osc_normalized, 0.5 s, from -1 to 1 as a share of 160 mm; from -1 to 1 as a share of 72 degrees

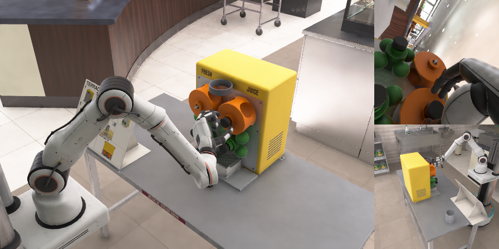R 699 -198 295, 100 0 0, 0 95 31, 57, tips 21 27 176, 33 106 178, 9 106 177, -14 57 94, -31 56 84. Base. Camera -298 -970 1135, 60 58 -56, 69 -72 -1

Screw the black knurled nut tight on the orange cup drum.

[-0.002, -0.036, 0.017, -0.004, 0.001, 0.000, 0.28, -0.011, 0.022, 0.001, -0.005, -0.021, 0.000, 0.000, -0.020, -0.001, 0.000, 0.000, 0.000, 0.000, 0.000, 0.000, 0.000, 0.000, 0.000]
